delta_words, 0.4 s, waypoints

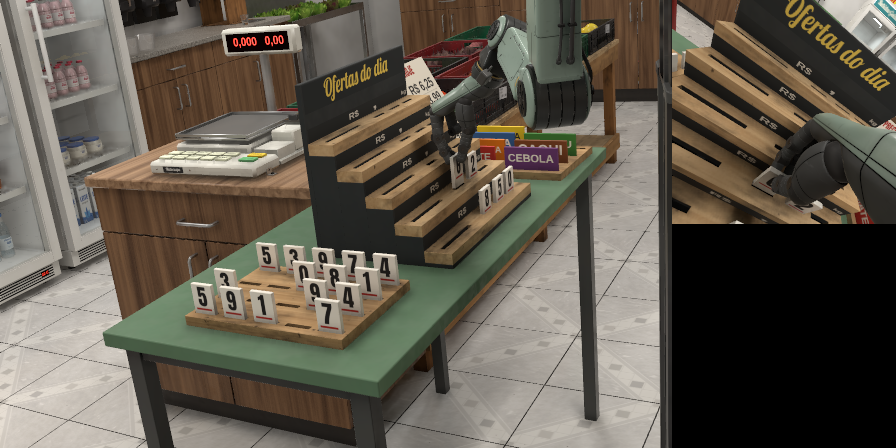R 187 464 1721, -2 100 -1, -82 -1 58, 3, tips 19 45 149, 31 66 151, 8 68 150, -13 51 67. Base. Camera 1391, -4 32 95, 99 13 0

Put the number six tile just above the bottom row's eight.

R down 3 close 3t502514496i498492497m500495498r500499501
